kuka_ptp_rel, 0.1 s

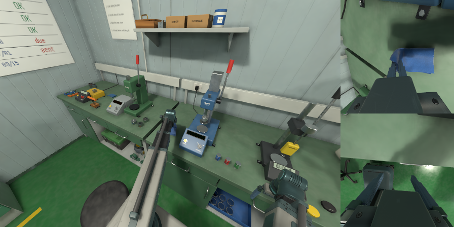R joints 14 2 10 0 -90 -14, 450 -272 21, 0 0 -100, 0 -100 0, 80. L joints 19 93 88 -1 -60 -87, 713 402 54, 47 18 -86, -80 -32 -50, 6. Torso joints 621. Camera 38 43 737, 70 40 -59, 49 -87 0

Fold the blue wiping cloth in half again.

L: PTP_REL {A1 -0.07, A2 -5.8, A3 -5.8, A4 -0.04, A5 0.01, A6 0.09}
L: GRIP(5.6)
